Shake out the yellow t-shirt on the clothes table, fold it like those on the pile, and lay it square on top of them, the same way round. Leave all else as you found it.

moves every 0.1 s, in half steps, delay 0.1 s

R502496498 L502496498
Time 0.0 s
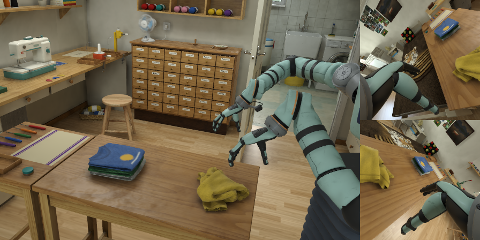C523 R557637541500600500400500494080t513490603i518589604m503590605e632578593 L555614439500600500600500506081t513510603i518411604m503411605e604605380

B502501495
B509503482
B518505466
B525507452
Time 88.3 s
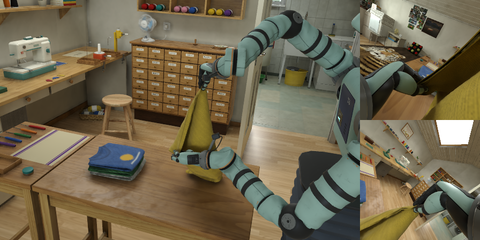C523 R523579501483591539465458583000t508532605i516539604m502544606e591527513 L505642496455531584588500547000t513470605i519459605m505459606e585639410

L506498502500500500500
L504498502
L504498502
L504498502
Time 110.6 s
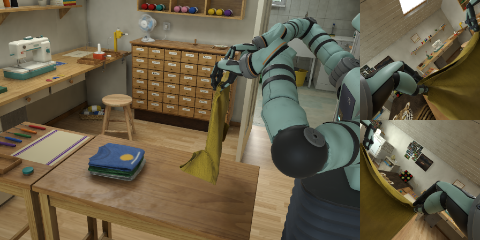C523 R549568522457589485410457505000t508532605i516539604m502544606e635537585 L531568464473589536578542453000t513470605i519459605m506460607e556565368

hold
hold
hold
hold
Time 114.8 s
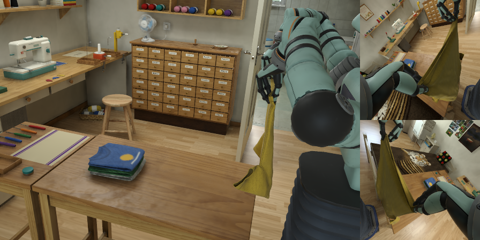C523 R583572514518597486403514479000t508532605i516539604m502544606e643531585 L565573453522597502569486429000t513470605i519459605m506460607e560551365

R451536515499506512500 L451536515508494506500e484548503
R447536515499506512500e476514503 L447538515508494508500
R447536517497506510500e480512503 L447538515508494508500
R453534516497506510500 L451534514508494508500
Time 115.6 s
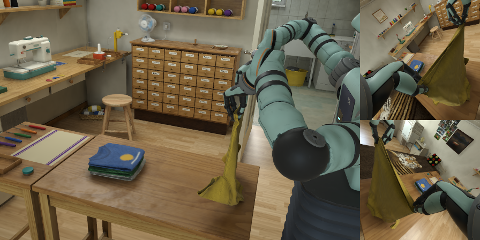C523 R562589520503598482401500487000t508532605i516539604m502544606e633539586 L543589460512598513575500434000t513470605i519459605m506460607e556569368

R455532514499506510500m502492496 L455532512508496508500
R455532514499504510500 L457534512506494508500
R457534514499504510500 L457534512504496508500e495548516
R459534514500504508500 L457534514504496506500
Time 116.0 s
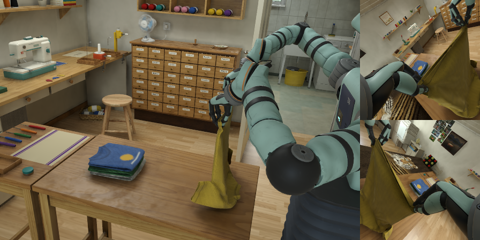C523 R551597523496598482401494490000t508532605i516539604m502544606e628544586 L533597463506598517577506437000t513470605i519459605m506460607e555579370

R457534514500504508500 L457536514506496506500
R457536514500502508500 L459536512504498506500
R459536514500502508500 L459536510504498506500
R459536514500504508500 L459536512504498506500
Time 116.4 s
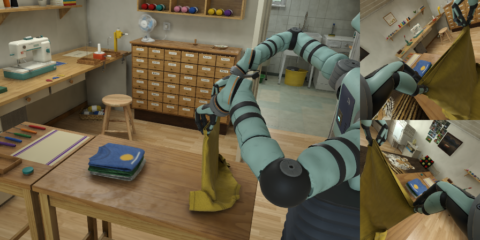C523 R541605527491598482401490492000t508532605i516539604m502544606e622550585 L523605466503598520578511438000t513470605i519459605m506460607e555587373

R459536514500504508500 L459538512504496506500
R461536514500502506500 L459538512504496506500
R461538512500502506500 L461536512506498506500
R461538512500504508500 L461536512506498504500
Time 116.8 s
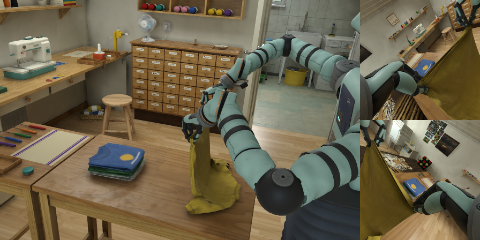C523 R532614530487597481401486494000t508532605i516539604m502544606e616557584 L513614469499597523579515440000t513470605i519459605m506460607e555594376

R463536512500504508500 L463536510504496504500
R467532510500502506500 L467534510504496506500
R472528509500502506500 L472530509
R476526509502502506500e481522489 L476524507502498504500
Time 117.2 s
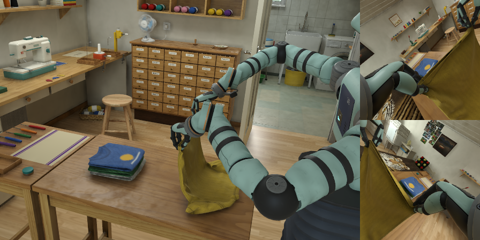C523 R523623532483597481402482496000t508532605i516539604m502544606e612564582 L505623471495597525579519442000t513470605i519459605m506460607e555600380

R480522507502502504500 L480520507502498504500
R484516505500502504500 L484518505502498504500
R488512503500502504500 L488514503502498504500
R492510502 L494510504
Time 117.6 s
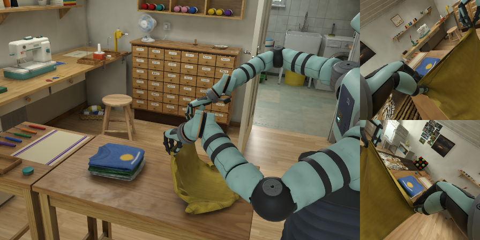C523 R518628534480596482402479497000t508532605i516539604m502544606e610568581 L500628473493596526580521443000t513470605i519459605m506460607e556603383

R494506502500502502500 L496506500
L498500500
hold
hold
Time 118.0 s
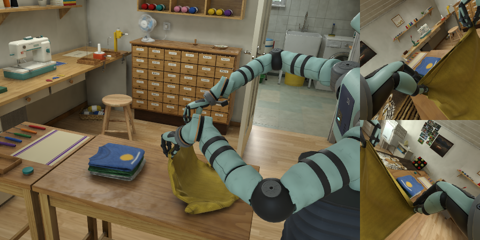C523 R517630534479596482403478498000t508532605i516539604m502544606e609569580 L498630473492596526580522444000t513470605i519459605m506460607e556603384

hold
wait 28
R500500500 L500500500502500500500
R496504502 L496504500
R492508502500500502500 L492508502500498502500
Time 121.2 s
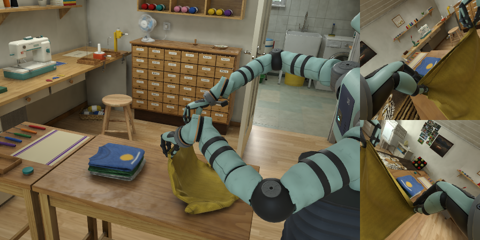C523 R516630534479596482403478498000t508532605i516539604m502544606e609570580 L498630473492596527580522444000t513470605i519459605m506460607e556604384

R490512503500502502500 L490512503
R486516503500502504500 L486516503502498502500
R482520505502502504500 L482520503504498504500
R480524505502502504500 L478524503
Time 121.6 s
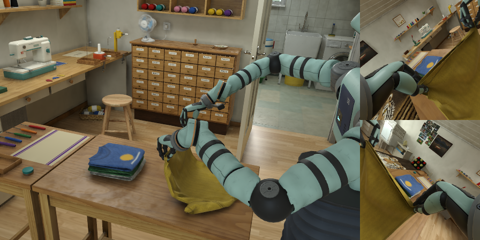C523 R513635535477596482403476499000t508532605i516539604m502544606e607574578 L494635474490595528580524446000t513470605i519459605m506460607e556606386

R476528507500504504500 L476528505502498504500
R476532507500504504500 L476530507502496504500
R476534507500502504500 L476532507502496504500
R478534507502502506500 L478534507504498504500
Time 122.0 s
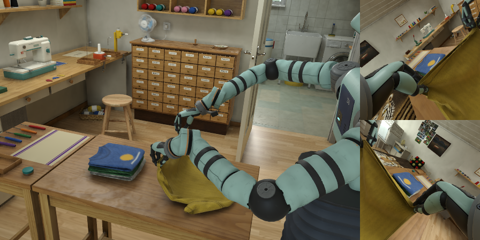C523 R507642537474595482404474501000t508532605i516539604m502544606e603581574 L488642475487595529581527447000t513470605i519459605m506460607e556609391

R478532507 L478534507504498504500
R478534509500502504500 L478534505502498504500
R478534507500502506500 L480534505502498504500
R480536507500502506500 L480534507502498504500
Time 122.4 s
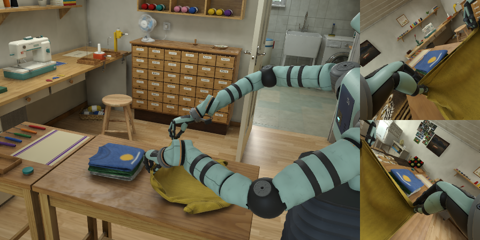C523 R501650538471594483404471502000t508532605i516539604m502544606e600588569 L482651477485594531581530449000t513470605i519459605m506460607e557611396

R480536507502502506500 L480534507502498504500
R482536505502502504500 L480536505502498504500
R482536505500502504500 L482538507502498504500
R482536505500502504500 L482536507502498504500
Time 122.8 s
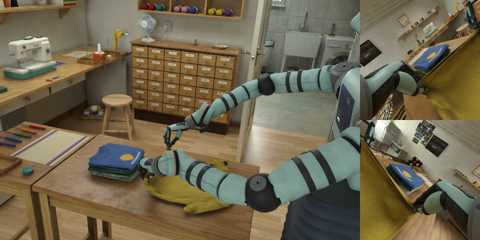C523 R496659540468593483405468503000t508532605i516539604m502544606e597594562 L477659479482593532580532450000t513470605i519459605m506460607e557612404

R482534505502502504500 L482534505502500504500
R484530505502502504500 L486530503502500504500
R488528505 L488524503
R494524504 L490518503502500502500
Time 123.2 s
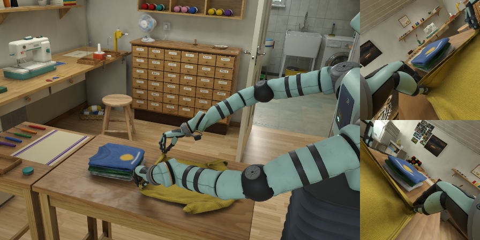C523 R492668541466593484406466503000t508532605i516539604m502544606e592598551 L473667480480592533580535451000t513470605i519459605m506460607e556611413

R494514502502500504500 L494514502
R496506502 L496508500500498504500
R500502500e496526452 L500504500
Re500520468 L504500500
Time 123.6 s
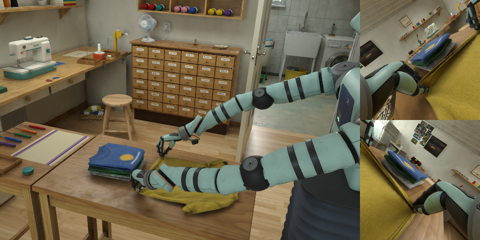C523 R489671542464592484407464503000t508532605i516539604m502544606e589602540 L471670481479592534579537451000t513470605i519459605m506460607e557610421

R506494496
hold
hold
hold
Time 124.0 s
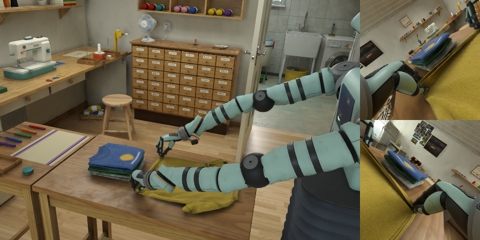C523 R489671542464592484407464503000t508532605i516539604m502544606e589603540 L471671481478592534579536451000t513470605i519459605m506460607e557610423

hold
Rt506516495i500493497m501495497 L508492496t502484494i498508496m498506496
R508494500t505502498i502507501m501506499 L508490496t501498498i499493501m498493499
R508490500t505485500i502521503m501515500 L506488496500502498500t500513499i500478502m499480500
R510486499498500502500t505479500i501527501m501519500 L506486494t500519500i500477501m500478500
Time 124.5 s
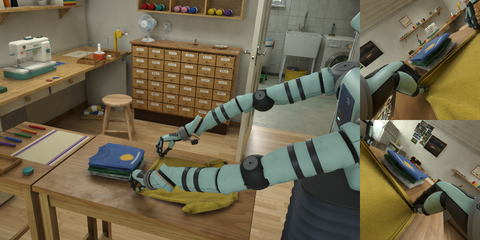C523 R489670542464592484407464503005t510530604i518546606m503550606e589602541 L471670480479592534579536451007t513471604i519452606m504452606e557610421

R510486501t503479499i500522499m500515499 L508484496t500519500i499481499m500484499
R508484500t501489499m500511499 L508484496t500510500i499490498m500489499
R506484498i500505500 L506484496
R506484498m500503500 L504486496
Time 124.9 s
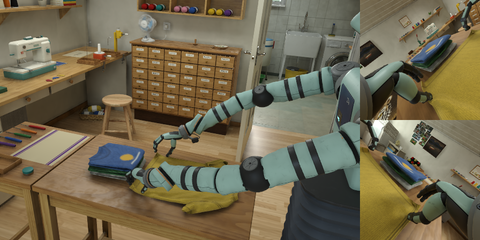C523 R490668543464592484407464503043t513511604i518567605m503567605e590599546 L471668480480592534579536451043t513489605i518433605m504434605e556610417

L504488496
R508492498 L506488498
R508492500
hold
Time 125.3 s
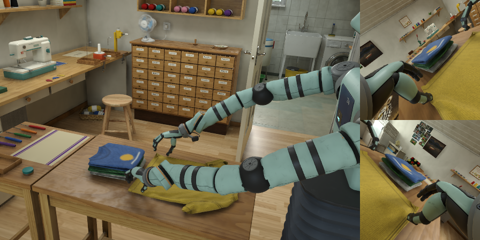C523 R490667543464592483407464503044t513511604i518568606m503568605e590598548 L471667480480592534579536451044t513489605i518432605m504433605e555609416

hold
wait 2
R508490498 L506486498498500500500e490486491
R510480499502500498500 L508478496e487480479
R512468499 L510466495498498500500
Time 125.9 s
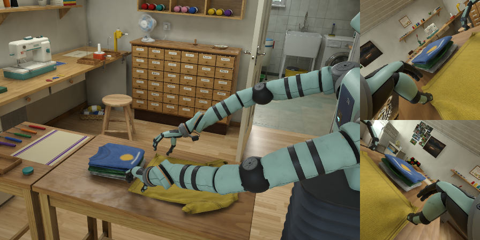C523 R490666543464592484407464503044t513511604i518568606m503568605e591597551 L471666479480592533579535450044t513489605i518432605m504433605e554607413

R516458499502502498500 L514458493496498500500
R520450499504502496500 L519450489496498500500
R524444499504500496500 L521444489494498500500
R530442498504498492500 L523442487492500498500
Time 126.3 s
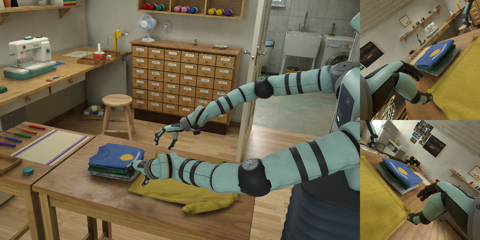C523 R492657543466593487406466503044t513511604i518568606m503568605e596592562 L473657478479593530580534451044t513489605i518432605m504433605e553605403

R534440498505494488500 L529442485490502493500
R540442498505494484500 L535442486489504489500
R548442496505496484500 L541442484489504487500
R554442495505494484500 L545442482487504489500
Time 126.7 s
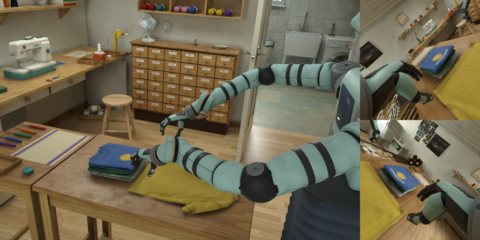C523 R500644544474596490403474499044t513511604i518568606m503568605e599577570 L479645474484596522581526447044t513489605i518432605m504433605e551599394

R558446493503494482500 L549442483487504489500
R562448493505496482500e519424515 L555444481489504487500e494456468
R567450491505496482500 L561448479489504487500e496454468
R571452490505494482500 L565452477487506487500
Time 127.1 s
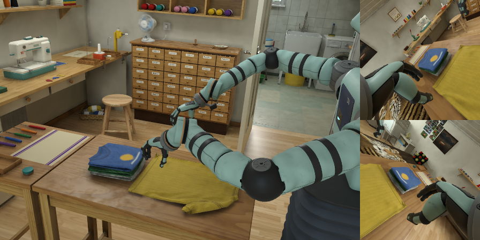C523 R512633543485599493401485495044t513511604i518568606m503568605e604561576 L490633470492599514581515444044t513489605i518432605m504433605e551590385

R575456490505494482500 L569456478487506487500
R581460490503496482500 L575456476487504487500
R585464488503496482500 L579460474487504487500
R589466487505494482500 L585466474487504487500
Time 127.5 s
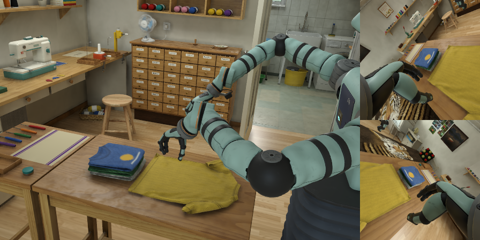C523 R529624541497600496400497491044t513511604i518568606m503568605e614550580 L506624464499600504580503440044t513489605i518432605m504433605e552582378

R589472485505494482500 L587472474489504487500
R585478486503496484500 L581478476489504489500
R577484488503498486500e532472506 L573482478489502489500
R565490489503498488500 L563488481491502489500
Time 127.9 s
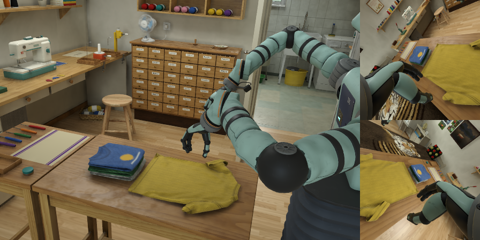C523 R548618538507600500401507487044t513511604i518568606m503568605e623543583 L524618459505600496579493439044t513489605i518432605m504433605e553575372

R555494491503498490500 L553492485494502492500
R540494492502498492500 L541494490496502494500
R528496495500500494500 L528496493496502494500
R514498497500500496500 L514496497
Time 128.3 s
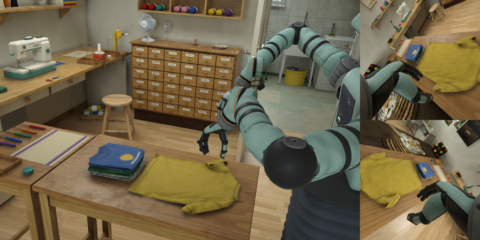C523 R559617536513599503402513486044t513511604i518568606m503568605e627541585 L534617455510599492578487438044t513489605i518432605m504433605e554572370

R504498498 L506496498
hold
L502498500
hold
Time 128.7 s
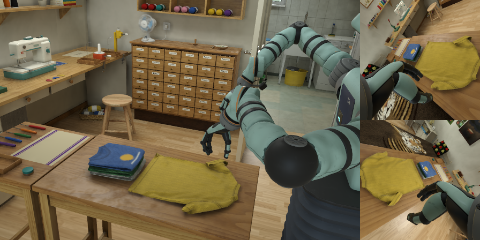C523 R560617536514599503402514486044t513511604i518568606m503568605e627541584 L535617455511599491577486438044t513489605i518432605m504433605e554572370

R506496502500504498500
R510498509502508494500
R515498515505516488500
R519498521505522484500
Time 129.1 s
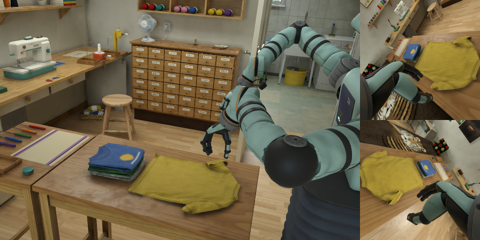C523 R561617538517598503402518491044t513511604i518568606m503568605e627540584 L535617455511599491577486438044t513489605i518432605m504433605e554572370

R523498525507526480500
R525498527509528478500
R525498529509530478500
R526498531509530478500
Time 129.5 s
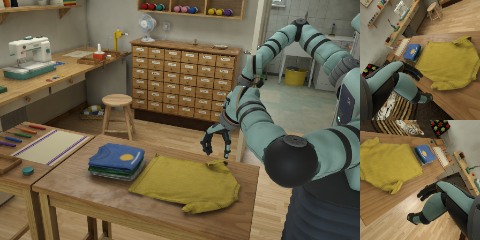C523 R566617543532595503406532512044t513511604i518568606m503568605e627537582 L535617455511599491577486438044t513489605i518432605m504433605e554572370

R527498529509530478500
R525498529509530478500
R523498527509526480500
R521500523507522482500
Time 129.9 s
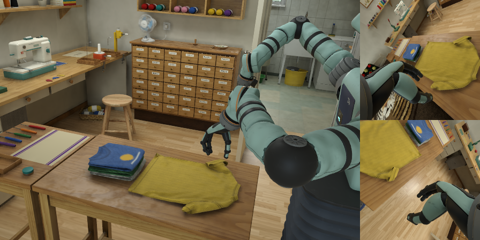C523 R572617550547588499417545535044t513511604i518568606m503568605e626535581 L535617455511599491577486438044t513489605i518432605m504433605e554572370

R517498517505518486500
R511498511504512492500
R506498506502504496500
hold
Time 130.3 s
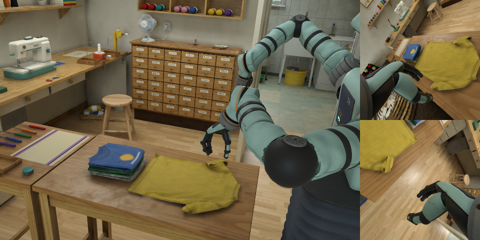C523 R575618554554584496426550545044t513511604i518568606m503568605e625534580 L535617455511599491577486438044t513489605i518432605m504433605e554572370

hold
hold
B500497500
B498487500
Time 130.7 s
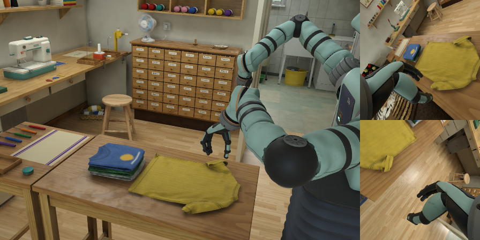C523 R575617554555584496426550545044t513511604i518568606m503568605e625534580 L535617455511599491577486438044t513489605i518432605m504433605e555572370

R504498502 B495475500
L507494510498500502500 B493463500
B491452500
B489445501
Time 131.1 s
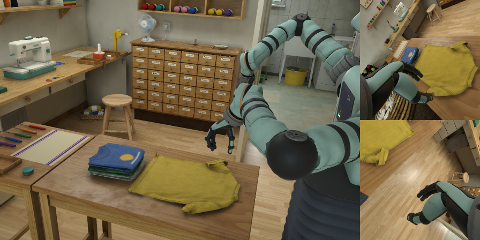C523 R582617568555584497426550545044t513511604i518568606m503568605e633534595 L542617469511599491577486438044t513489605i518432605m504433605e561572385

B489441501
B489441500
B490444500
B491450500
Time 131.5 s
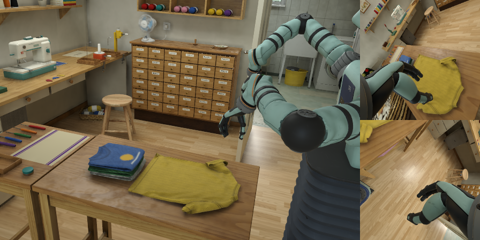C523 R595618592555584496426550545044t513511604i518568606m503568605e644534617 L555617493511599490577486438044t513489605i518432605m504433605e574572407

B492460500
B494472500
B497484500
B499494502
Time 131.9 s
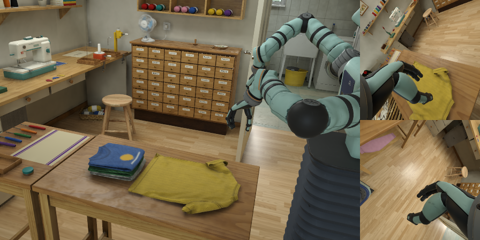C523 R601618604555584496426550545044t513511604i518568606m503568605e650534629 L562617505511599490577486438044t513489605i518432605m504433605e581572419

B500497506
B501494512
B501489519
B500485526
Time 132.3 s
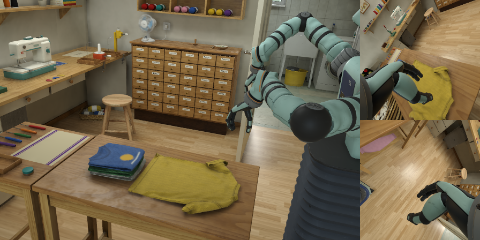C523 R597617602555583499425550542044t513511604i518568606m503568605e647534631 L561617502511599492579486441044t513489605i518432605m504433605e584572419

B500481532
B501478538
B501475544
B501472550
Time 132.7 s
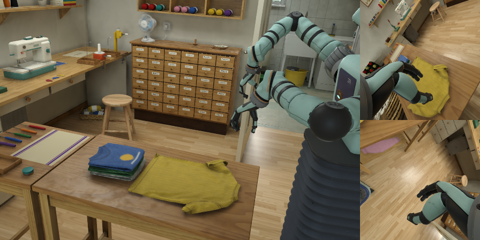C523 R590618603555584505420550533044t513511604i518568606m503568605e636534636 L566617499512599492586486451044t513489605i518432605m504433605e598572418

B502468555
B502465559
B502463564
B502461569
